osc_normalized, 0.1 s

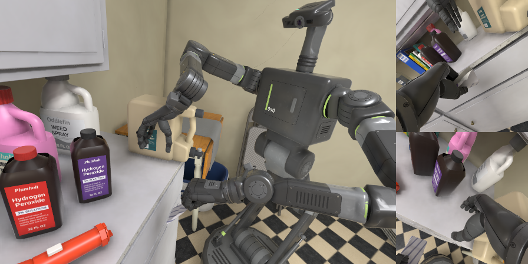R 560 -60 1050, 0 9 -100, 71 -71 -7, 70, tips 15 4 125, 21 89 126, 4 90 125, -12 90 122, -28 92 108. L 506 90 919, 25 -30 -92, -64 66 -39, 0, tips 15 -39 125, 17 -53 126, 6 -44 66, -10 -42 59, -22 -41 54. Camera 765 478 1349, -51 -77 -38, -85 51 11

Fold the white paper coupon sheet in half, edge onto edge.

[0.003, -0.001, -0.002, 0.000, 0.000, 0.000, -0.47, 0.000, 0.000, 0.000, 0.000, 0.000, 0.000, 0.000, 0.000, 0.000, 0.000, 0.000, 0.000, 0.000, 0.000, 0.000, 0.032, -0.029, -0.011, 0.004, 0.067, -0.026, 1.00, 0.000, 0.000, 0.000, 0.000, 0.000, 0.000, 0.000, 0.000, 0.000, 0.000, 0.000, 0.000, 0.000, 0.000, 0.000]
